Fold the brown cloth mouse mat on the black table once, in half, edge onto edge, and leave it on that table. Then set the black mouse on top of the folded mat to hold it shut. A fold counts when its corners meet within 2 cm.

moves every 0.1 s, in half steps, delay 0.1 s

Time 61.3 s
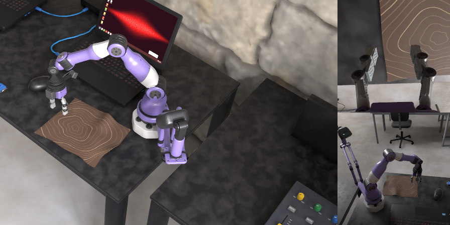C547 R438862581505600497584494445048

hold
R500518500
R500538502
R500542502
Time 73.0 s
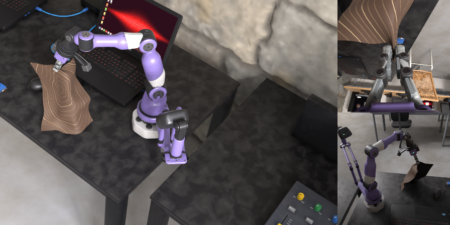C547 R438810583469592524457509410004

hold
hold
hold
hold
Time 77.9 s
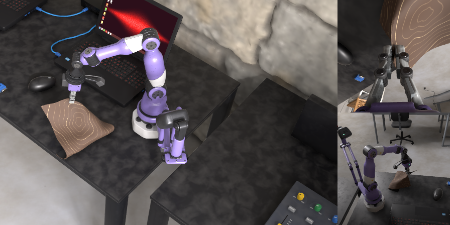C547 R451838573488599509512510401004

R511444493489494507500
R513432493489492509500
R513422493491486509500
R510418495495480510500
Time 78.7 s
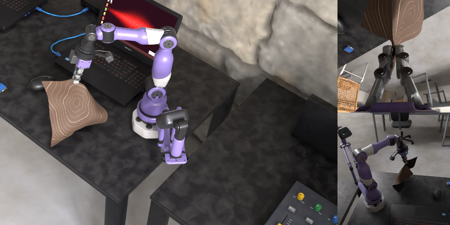C547 R456807570474596497540507408004

R502476494520430507500
R500484494520428507500
R500492494520426505500
R500498494522426504500
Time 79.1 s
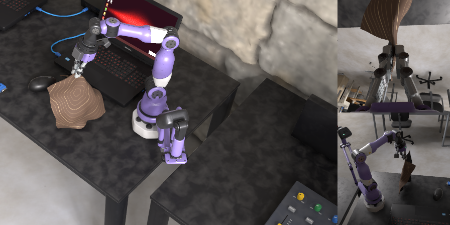C547 R456801569471596495580522444004

R500500494522428504500
R500500494522428504500
R500500496522428504500
R500500496522428504500
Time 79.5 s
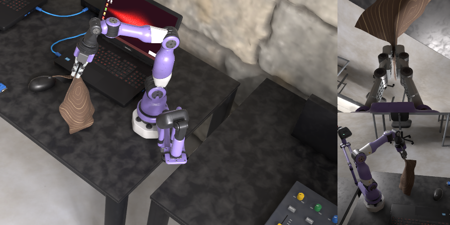C547 R456801568471596495596529499004

R500500496522428504500
R500500494522428504500
R500500494522426504500
R500500496522426504500
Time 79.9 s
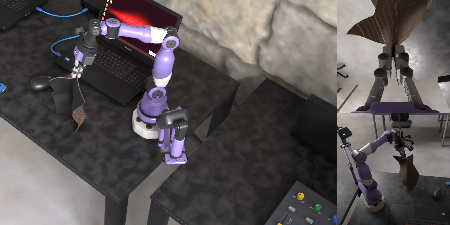C547 R457801567471596495580527554004

R500500496522428506500
R500502494520428505500
R500504496520430503500
R500506496520434503500
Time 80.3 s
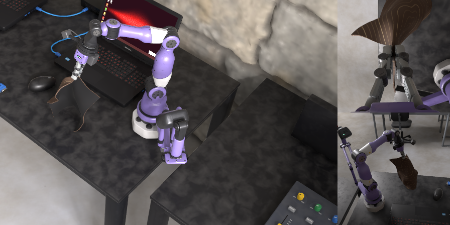C547 R457802566471595494538517591004

R500506496516446503500
R500504498512460503500
R500502498506478502500
hold
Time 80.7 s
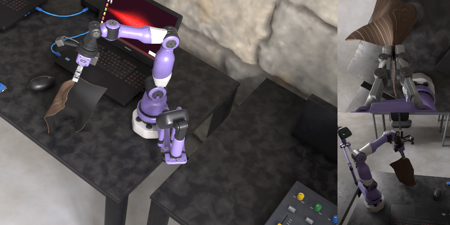C547 R457803565471596494502507600004

hold
hold
hold
hold
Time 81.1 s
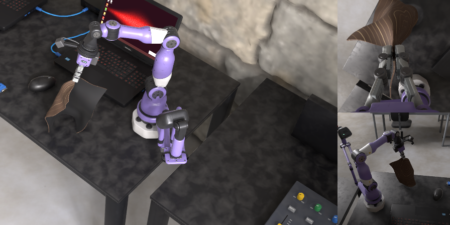C547 R457803565471595493501507600004

hold
hold
hold
hold
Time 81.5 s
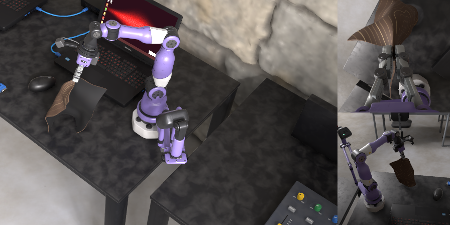C547 R457803565471595493501507600004

hold
hold
hold
hold
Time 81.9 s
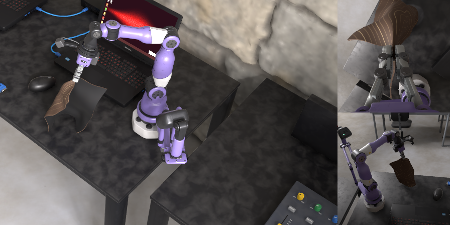C547 R457803565471595493501507600004

hold
hold
hold
hold
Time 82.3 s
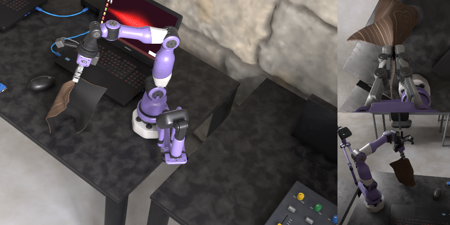C547 R457803565471595493501507600004

hold
hold
hold
hold
